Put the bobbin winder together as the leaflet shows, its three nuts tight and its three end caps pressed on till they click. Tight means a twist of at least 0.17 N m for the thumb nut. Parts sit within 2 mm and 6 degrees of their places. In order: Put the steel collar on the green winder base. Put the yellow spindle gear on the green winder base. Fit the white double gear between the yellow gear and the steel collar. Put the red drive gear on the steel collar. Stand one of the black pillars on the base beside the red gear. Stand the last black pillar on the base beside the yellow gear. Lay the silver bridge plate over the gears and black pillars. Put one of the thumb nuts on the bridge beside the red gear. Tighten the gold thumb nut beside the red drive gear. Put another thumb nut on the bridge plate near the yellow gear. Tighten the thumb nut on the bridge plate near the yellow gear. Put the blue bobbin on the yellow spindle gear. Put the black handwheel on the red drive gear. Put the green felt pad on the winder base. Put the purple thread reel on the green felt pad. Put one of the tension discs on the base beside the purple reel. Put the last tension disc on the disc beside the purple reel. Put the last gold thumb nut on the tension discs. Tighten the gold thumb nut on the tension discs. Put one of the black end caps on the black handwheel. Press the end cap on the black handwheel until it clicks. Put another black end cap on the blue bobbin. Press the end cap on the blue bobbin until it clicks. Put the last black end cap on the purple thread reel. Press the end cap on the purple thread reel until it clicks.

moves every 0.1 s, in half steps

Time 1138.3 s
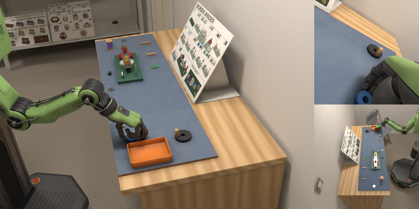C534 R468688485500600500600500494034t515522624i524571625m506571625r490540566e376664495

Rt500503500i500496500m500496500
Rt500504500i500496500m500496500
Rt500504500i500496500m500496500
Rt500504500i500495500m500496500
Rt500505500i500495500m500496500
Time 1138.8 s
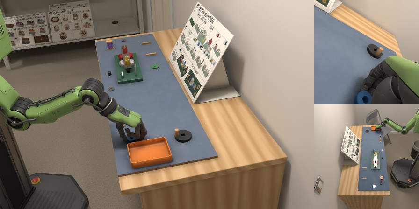C534 R468688485500600500600500494025t515525625i524565625m506564625r490540566e376664495

Rt500505500i500495500m500496501
Rt500501500i500501500m500496501
Rm500495500
Rt500507499i499496499m500499499r500500499
Rt501513497i499493499m500497498r500500497
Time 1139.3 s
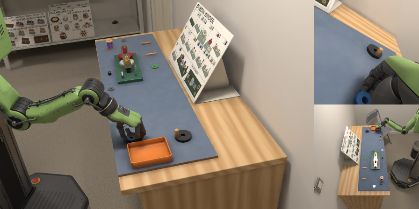C534 R468688485500600500600500494022t515525625i524563625m506561626r490540566e376664495

Rt501519495i499491498m500495497
R500498500m500494497r500500497
R500490500t502516496m499493497r500500497
R500478500t502513497i499493498m499494497r500500497
R498466501t502510498i499494498m500495498r500500497
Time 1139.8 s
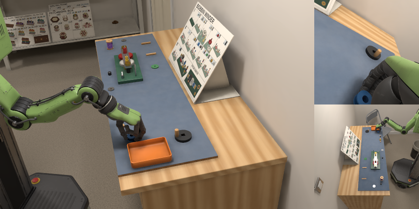C534 R468685485500600500600500494020t514527624i524563626m506561625r490540561e377664495

R495452503r500501497
R493436503500498500500r500501497
R491424504
R486422504500498500500
R486430504500498500500t502512497i499493498r500501499
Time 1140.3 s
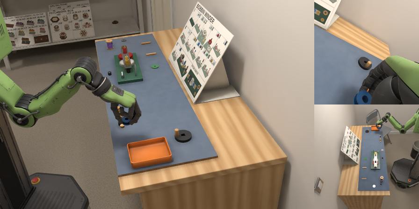C534 R465668486501600500600499495020t515527624i524563625m507561625r490541557e381661495

R489446505t502513497m499494498
R495466503501498502500t502512497m499495498r500501499
R498486501t502511498r500501499
R500496500m500496498
hold
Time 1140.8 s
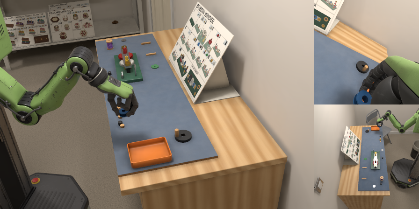C534 R464662486500600500600500496020t515527625i524563625m506561625r490543556e385659495

hold
B500500502
B500500509
B500500521
R501500502 B500500533
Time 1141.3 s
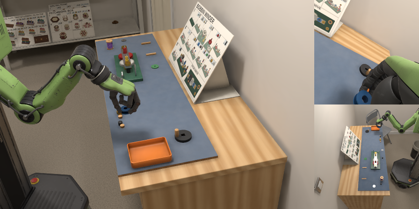C534 R466662492500600500600500500020t515527625i524563625m506561625r490543556e386659496

R502500504 B500500543
B500500553
B500500561
B500500568
R501500502 B500500574
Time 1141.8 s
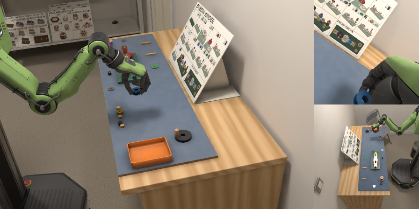C534 R473662522500600500598500522020t515527625i524563625m506561625r490543556e394659509

B500500578
B500500581
B500500581
R498500501 B500500581
B500500579
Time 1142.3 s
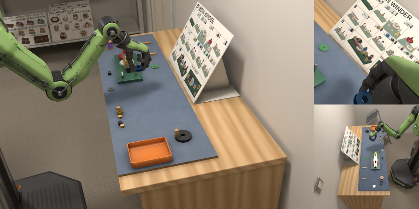C534 R473662566500600500587500549020t515527625i524563625m506561625r490543556e400659530

B500500576
B500500571
B500500564
B500500555
R499500498 B500500546
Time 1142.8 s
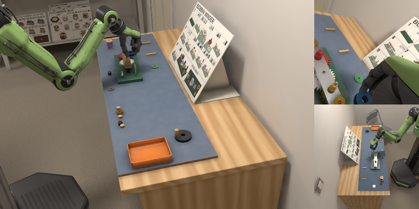C534 R463662599500600500573500568020t515527625i524563625m506561625r490543556e401659548

B500500536
B500500526
B500500514
R501500497
hold
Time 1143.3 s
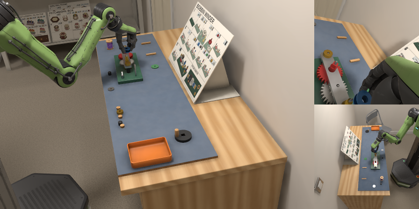C534 R459662608500600500569500573020t515527625i524563625m506561625r490543556e400659554

hold
hold
hold
R494504511501494497500
R490508520504490494500
R491514518503492497500
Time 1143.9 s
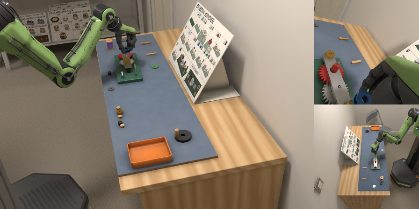C534 R458663609502600501566498575020t515527625i524563625m506561625r490543556e398660554

R495514509501496497500i498492498m500497499
R499510503
hold
hold
R498500501
R499500503
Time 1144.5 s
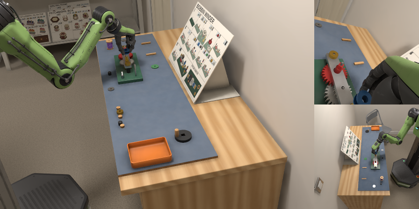C534 R457665611503600502565497576020t515527625i524563626m506561625r490543556e396660554

hold
R500502500
R498504501
R498508501
R500510500
